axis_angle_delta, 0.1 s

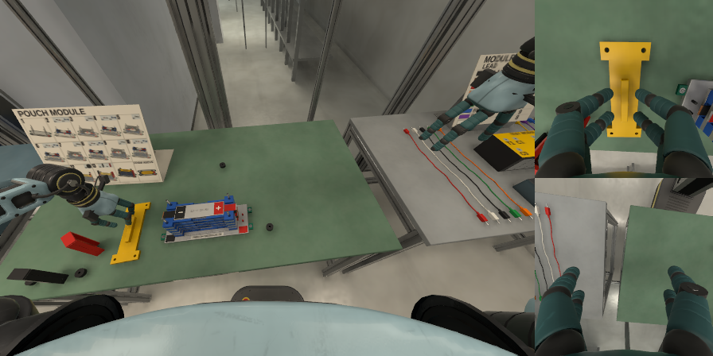R 449 -439 340, 0 0 -100, -25 97 0, 112, tips 19 -66 131, 19 66 131, -19 66 131, -19 -66 131. L 357 478 68, 0 0 -100, 19 -98 0, 28, tips 18 22 131, 19 -22 131, -19 -22 131, -19 22 131. Base. Head 0 54. Camera 125 0 622, 58 0 -81, 0 -100 0

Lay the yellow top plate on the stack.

right position: 0.0 0.0 0.0; thumb: 0.0 0.0 0.0; index: 0.0 0.0 0.0; middle: 0.0 0.0 0.0; ring: 0.0 0.0 0.0
left position: -0.1 -0.1 -0.7; gripper: 2.8; thumb: 0.0 0.0 0.1; index: 0.0 0.0 0.0; middle: 0.0 0.0 0.0; ring: 0.0 0.0 0.0
base: 0.0 0.0 0.0
